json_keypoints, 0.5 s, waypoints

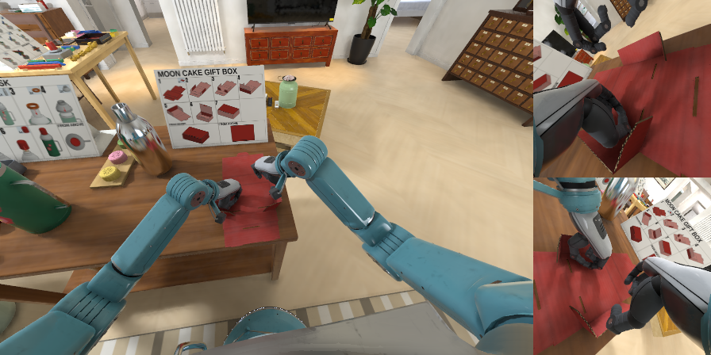R 507 -70 838, 4 0 -100, 85 52 3, 30, tips 16 16 107, 16 78 108, 6 44 75. L 508 45 756, 2 -1 -100, -77 64 -2, 0, tips 17 -40 105, 20 -50 106, 6 -45 63. Base. Camera 172 -13 1285, 63 -11 -77, -17 -99 0
{"right": {"points": [501.9, -69.2, 958.1, 485.6, -82.8, 837.4, 527.7, -56.8, 838.9], "thumb": [15.5, 16.3, 106.8], "index": [15.9, 77.7, 107.5], "middle": [6.2, 43.9, 74.5]}, "left": {"points": [506.0, 46.1, 876.5, 500.4, 51.5, 756.3, 515.7, 38.7, 756.7], "thumb": [17.4, -40.3, 105.1], "index": [19.7, -49.9, 106.2], "middle": [6.4, -45.2, 62.6]}, "base": [0.0, 0.0, 0.000]}

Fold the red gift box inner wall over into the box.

{"right": {"points": [532.7, -60.0, 965.0, 519.6, -92.5, 847.6, 542.9, -48.9, 843.4], "thumb": [16.3, 16.2, 106.5], "index": [15.9, 77.6, 107.5], "middle": [6.2, 43.4, 74.3]}, "left": {"points": [505.4, 45.2, 869.7, 498.6, 51.4, 749.6, 513.9, 38.5, 749.8], "thumb": [20.3, -57.5, 94.0], "index": [22.5, -34.6, 95.6], "middle": [6.4, -45.0, 63.2]}, "base": [-0.1, 0.1, 0.000]}
